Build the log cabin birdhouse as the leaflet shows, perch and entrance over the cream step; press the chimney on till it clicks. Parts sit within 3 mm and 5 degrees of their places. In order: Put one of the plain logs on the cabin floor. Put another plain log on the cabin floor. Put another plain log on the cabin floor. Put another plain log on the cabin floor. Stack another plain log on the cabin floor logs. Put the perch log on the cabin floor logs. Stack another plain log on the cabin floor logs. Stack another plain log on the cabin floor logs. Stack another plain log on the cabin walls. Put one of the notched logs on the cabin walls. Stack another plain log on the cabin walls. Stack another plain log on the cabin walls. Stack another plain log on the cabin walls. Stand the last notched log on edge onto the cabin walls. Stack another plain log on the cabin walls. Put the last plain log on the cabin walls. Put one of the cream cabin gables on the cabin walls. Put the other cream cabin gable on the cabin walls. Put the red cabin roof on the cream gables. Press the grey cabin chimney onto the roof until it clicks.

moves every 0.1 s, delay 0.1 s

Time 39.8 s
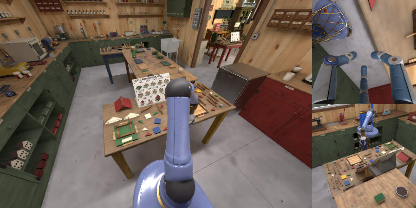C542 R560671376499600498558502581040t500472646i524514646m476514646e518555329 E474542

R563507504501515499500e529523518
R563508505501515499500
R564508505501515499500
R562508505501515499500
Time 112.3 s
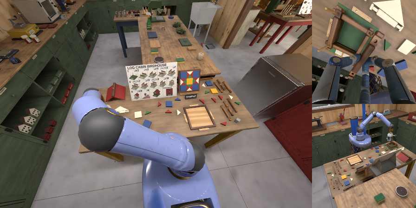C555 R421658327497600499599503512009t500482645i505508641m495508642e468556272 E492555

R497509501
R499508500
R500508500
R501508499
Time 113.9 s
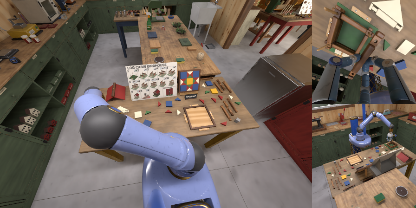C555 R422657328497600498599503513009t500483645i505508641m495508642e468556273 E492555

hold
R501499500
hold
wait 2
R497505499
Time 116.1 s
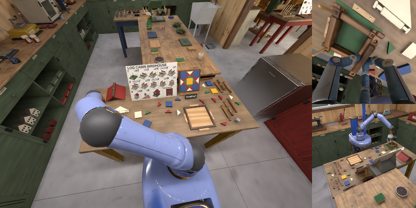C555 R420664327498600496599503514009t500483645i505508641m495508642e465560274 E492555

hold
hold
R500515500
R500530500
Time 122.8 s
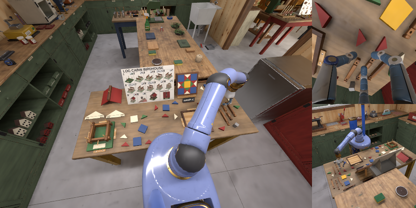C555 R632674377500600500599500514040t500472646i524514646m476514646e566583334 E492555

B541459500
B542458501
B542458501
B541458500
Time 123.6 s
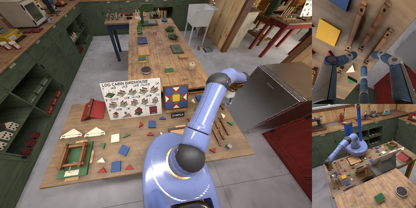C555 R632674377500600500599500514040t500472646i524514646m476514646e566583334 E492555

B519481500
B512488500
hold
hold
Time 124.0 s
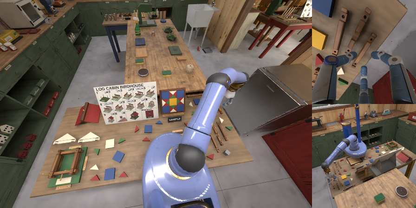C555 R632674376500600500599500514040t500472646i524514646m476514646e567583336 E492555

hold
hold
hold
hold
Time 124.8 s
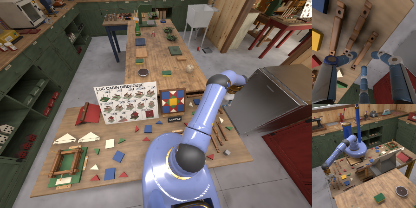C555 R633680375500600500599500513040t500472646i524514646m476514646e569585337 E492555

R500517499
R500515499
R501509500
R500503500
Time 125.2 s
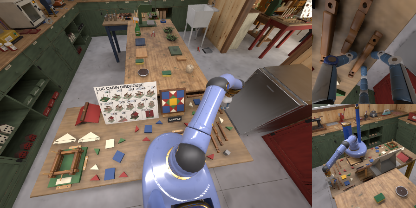C555 R633687375500600500599500512040t500472646i524514646m476514646e570589337 E492555

hold
hold
Rt500503500i498499500m501499500
Rt500508500i493496500m506496500
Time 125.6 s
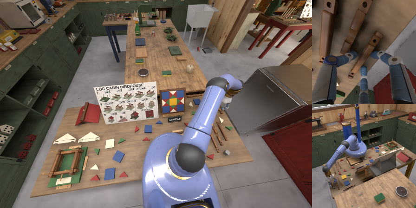C555 R633687375500600500599500512040t500472646i524514646m476514646e570590337 E492555

Rt500512500i490494500m509495500
Rt500507500i491494500m510495500
Rt500502500i495497500m504498500
Rt500499499i501500499m504497500
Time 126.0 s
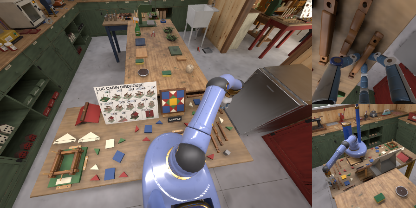C555 R633687375500600500599500512022t500481647i516510647m484510647e570590337 E492555

Rt500508497i492494496m507495497
Rt500520491i479487487m519488488
Rt500529484i469481477m528482478
Rt500529482i476481479m523482479
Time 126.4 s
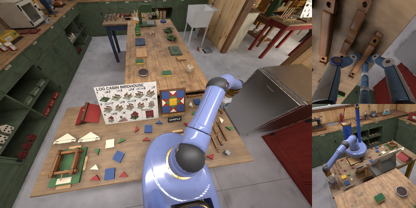C555 R633687375500600500599500512011t500482647i506509643m493509643e570590337 E492555

R500498500t500526485i480483482m519484483
R500489500t500523487i483484485m517485486
R500480500t500522488i484485486m516486487
R500477499i485485487m515486488
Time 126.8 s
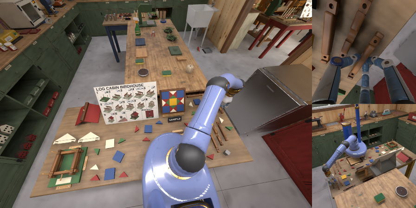C555 R633684375500600500599500512010t500483646i505509643m494509643e570589337 E492555

R500480499t500521489i486486488
R500488500m514487489
Rt500520489m513487489
Ri487486489
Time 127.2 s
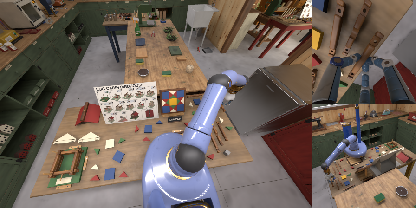C555 R633678375500600500599500512010t500483646i505509643m494509643e569584336 E492555

Rt500520490
hold
B501509500
Ri487487489m513488490 B503523499
R497498500m512488490 B505534498
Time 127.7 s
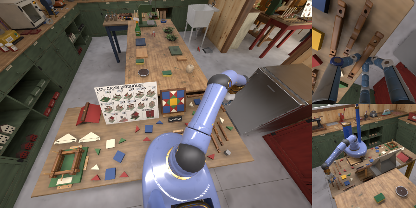C555 R633678375499600500599501512010t500482647i505509643m494509643e569584336 E492555

Rt500519490i488487490 B505536498
B503530498
B502517499
hold
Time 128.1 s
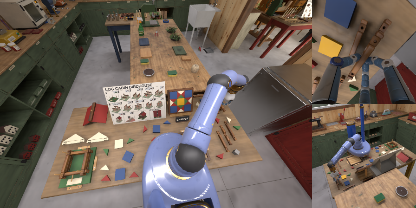C555 R634677375500600500599500512010t500482647i505509643m494509643e571584336 E492555

hold
hold
hold
hold
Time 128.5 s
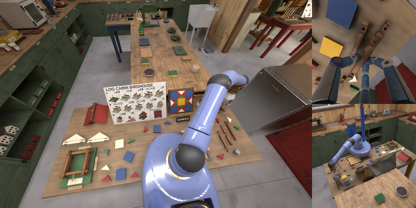C555 R634678375500600500599500512010t500482647i505509643m494509643e569584336 E492555

hold
hold
R486492496500493500500
R471484491500485500500
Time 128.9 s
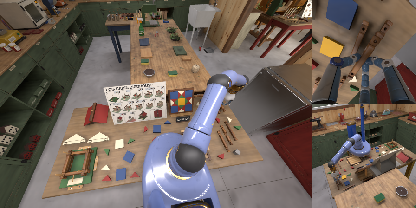C555 R633677375500600500599500514010t500482647i505509643m494509643e569584336 E492555

R458476487500479500500
R451472486500475500500
R448470485499473500500
R447470483498472501500
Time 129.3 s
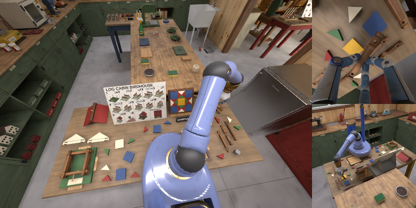C555 R614667369500600501589499545010t500482647i505509643m494509643e556566332 E492555

R446472483498472501500
R445476483499472501500
R442485483499470501500
R441494482499469501500
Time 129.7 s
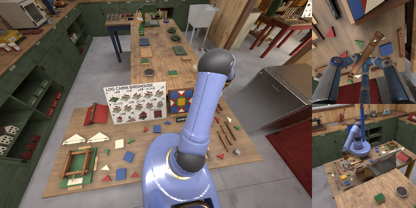C555 R591656362500600501563499578010t500482647i505509643m494509643e542548320 E492555

R439498482499469500500
R439499482499469500500
R440499482498469501500
R440499482498469501500
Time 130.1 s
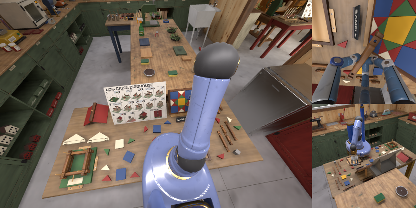C555 R565656354501600500521500598010t500482647i505509643m494509643e533538306 E492555

R440499482499469500500
R439499482499469500500
R439500481499469501500
R440500481499469501500
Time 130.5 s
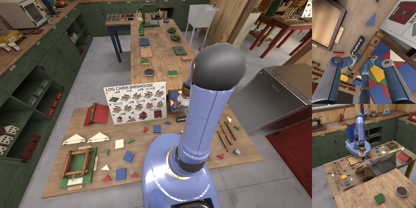C555 R539655346501600499475501597010t500482647i505509643m494509643e528533294 E492555

R440499481499470501500
R440499481499470501500
R440500480499469501500
R440500478499469501500
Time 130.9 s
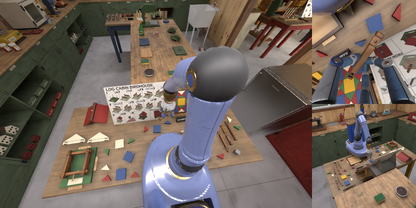C555 R513655337502600499434502575010t500482647i505509643m494509643e524531287 E492555

R441499478500469501500
R441499477500469501500
R441499476499469501500
R441500475499469501500e479504500
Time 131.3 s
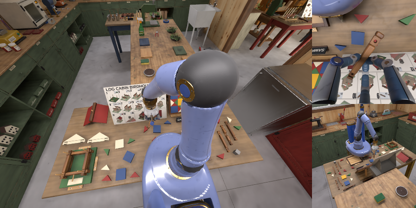C555 R491655329502600500410502543010t500482647i505509643m494509643e518531284 E492555

R442500475499470501500
R441499474499470501500
R442499475500469501500
R442500474500469501500
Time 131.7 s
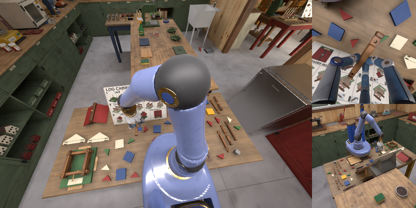C555 R463655316503600501400503492010t500482647i505509643m494509643e509533284 E492555

R442500474499469501500
R442499474499469501500
R443499474500470501500
R443500474500470501500
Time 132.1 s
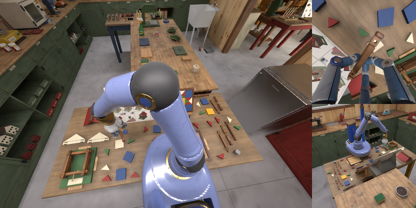C555 R439655305503600501415503448010t500482647i505509643m494509643e497538286 E492555

R443500474500469501500
R443499474500469501500
R443499474500470501500
R443500475500470501500
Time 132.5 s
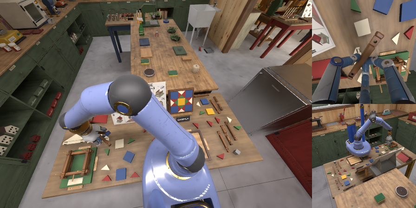C555 R414655294502600502448503415010t500482647i505509643m494509643e483546288 E492555

R443500475500469501500
R444501475500470501500
R448502477500473501500
R455504481500476501500
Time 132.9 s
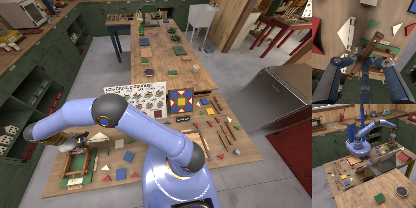C555 R389655282501600502490502400010t500482647i505509643m494509643e467561287 E492555

R469503487500483501500
R483502493501491501500
R492501497500496502500
hold
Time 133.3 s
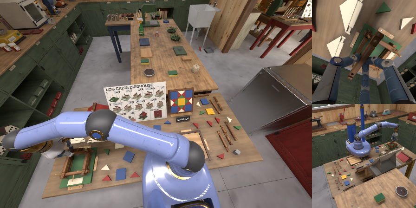C555 R378656277501600503512502401010t500482647i505509643m494509643e457575283 E492555

hold
R500499500
hold
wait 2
R500504503501499499500
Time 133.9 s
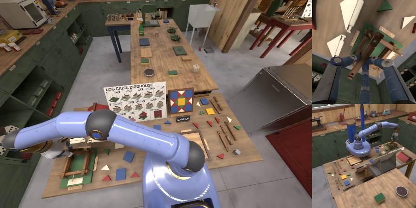C555 R377656277499600502513502401010t500482647i505509643m494509643e457575283 E492555

R499509505501498498500
R499510504500498498500
R500509503500499499500
R500509502
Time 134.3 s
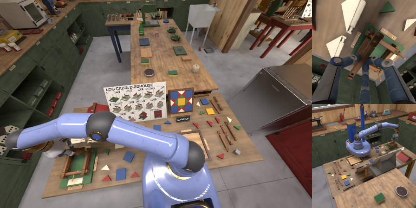C555 R377659279502600503515503401010t500482647i505509643m494509643e455578283 E492555

R500508501
R500507500
R501506500
R500504500
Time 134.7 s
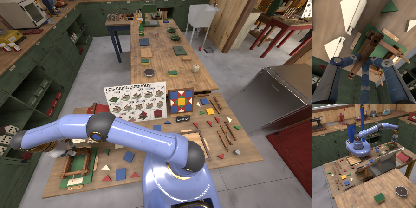C555 R377663279502600503515503401010t500482647i505509643m494509643e454580283 E492555

hold
hold
hold
R501513500
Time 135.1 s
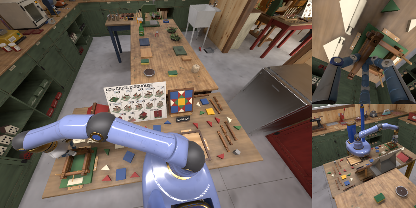C555 R377664279502600503515503401010t500482647i505509643m494509643e454581283 E492555

R501525501
R500524501
R500516500500500500500
R500508500
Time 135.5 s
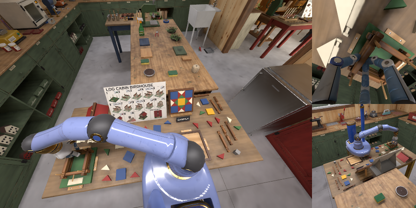C555 R377673279502600503515503401010t500482646i505509643m494509643e453584283 E492555

R500503500
hold
hold
Rt500515493i490491493m509491493
R500499500t500505498i497497498m503497498
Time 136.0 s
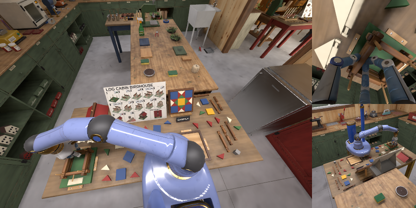C555 R377674279502600503515503401010t500482647i505509643m494509643e452585283 E492555

R500499499t500499500i501500500m499500500
R500499499t500499500i501500500m499500500
R501499499t500499500i501501500m499501500
R501497499t500498500i502501500m498501500
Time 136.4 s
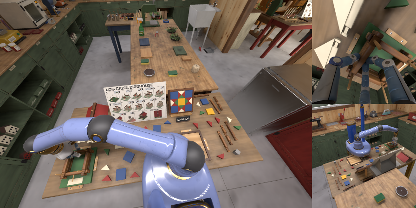C555 R377674279502600503516503401014t500480647i506510643m492510643e452585283 E492555

R500488499t500495499i507503500m494502500
R500477499t500491499i513504502m488504502
R501464500t500494500i514503503m488504503
R504457502500501500500i510502502m490502502
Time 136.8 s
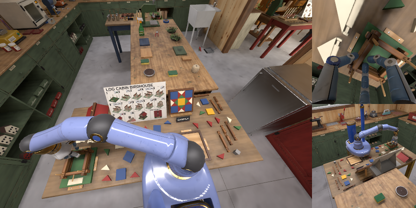C555 R377669278502600503516503401025t500474646i513512644m486512644e453582283 E492555

R517463507500508499500i506501501m494501501
R532474514500517499500
R545488521500524500500e533454511
R554498525499529500500m499500501
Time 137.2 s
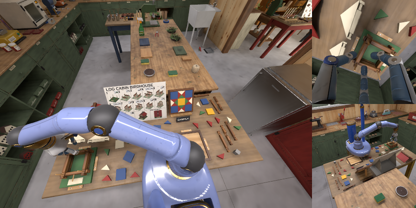C555 R384654281502600503503503400040t500471647i523514646m476514646e461569285 E492555

R557502526499530499500
R558503526499530499500
R558503526500531499500
R558503526500531499500
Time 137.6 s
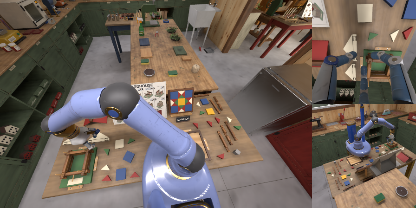C555 R408654292502600501460502408041t500471647i524514646m475514647e477551289 E492555

R557503526499531499500
R558503527499531499500
R558503526500530499500
R558503526500530499500
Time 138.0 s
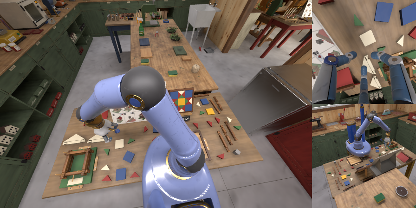C555 R429655302502600500427502432041t500471647i524514646m475514647e492541289 E492555

R557503526500530500500
R557503527500530500500
R557503526500530499500
R557503525500530499500
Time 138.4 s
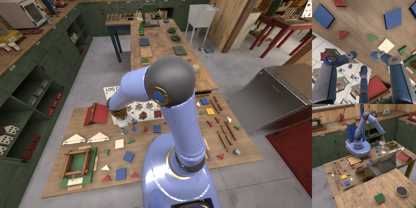C555 R457656315501600499403501476041t500471647i524514646m475514647e506534287 E492555

R557503525500530499500
R558502526500530499500
R558502525500530499500
R558503524500531499500
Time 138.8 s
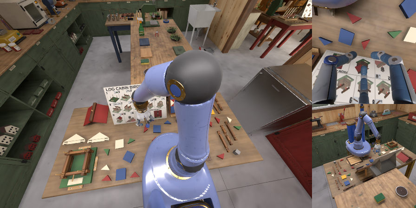C555 R482657325500600498402501522041t500471647i524514646m475514647e515532286 E492555

R558503524500531499500
R559503523501530499500
R560503522501530499500
R559502521501530499500
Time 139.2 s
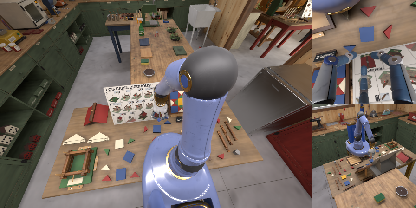C555 R507659335499600498422501563041t500471647i524514646m475514647e521531289 E492555

R560502521500530499500e507504515
R560503520500530499500
R560503520501530498500
R561503520501530498500
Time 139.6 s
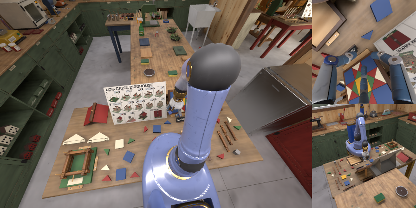C555 R533660344498600498459501591041t500471647i524514646m475514647e526533295 E492555

R561503519500530499500
R561503519500530499500
R560503519500530499500
R560503519501530499500
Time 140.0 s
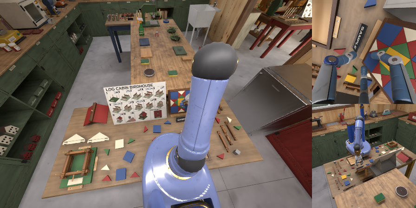C555 R559661352498600499503501600041t500471647i524514646m475514647e532538306 E492555

R559504518501530499500
R559504518501529499500
R559508519501529499500
R559511518501530499500
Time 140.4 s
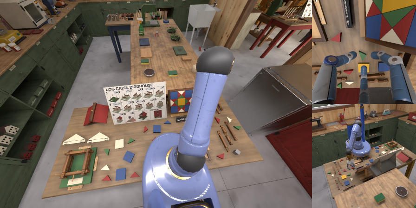C555 R584662360498600499547501588041t500471647i524514646m475514647e541546318 E492555

R558512518501530499500e525536529
R558513518501529499500e527539526
R557513519500529499500
R557513518500529499500
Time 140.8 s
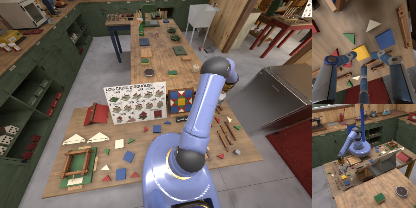C555 R610667368499600500581501559041t500471647i524514646m475514647e553562330 E492555

R553512517501527499500
R546511515501523498500
R532507511501516499500
R517504507501509499500
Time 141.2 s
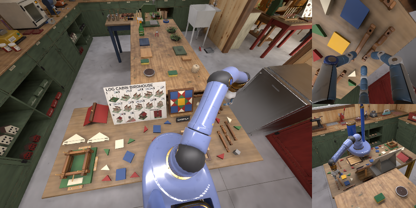C555 R633672375499600499597501522041t500471647i524514646m475514647e568581335 E492555

R507502503
R502501501501501499500
R501500501
hold
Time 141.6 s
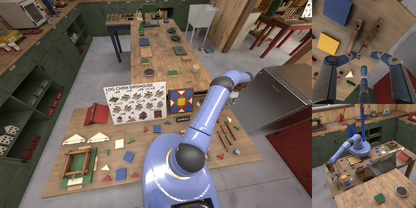C555 R638674376500600500599500514041t500471647i524514646m475514647e573586335 E492555

hold
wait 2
R500511500
R501522501
R501524501
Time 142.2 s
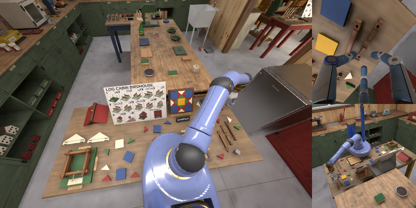C555 R638677377500600500599500514041t500471647i524514646m475514647e573587335 E492555

R500521500
R500518500
R500515500
R500509500
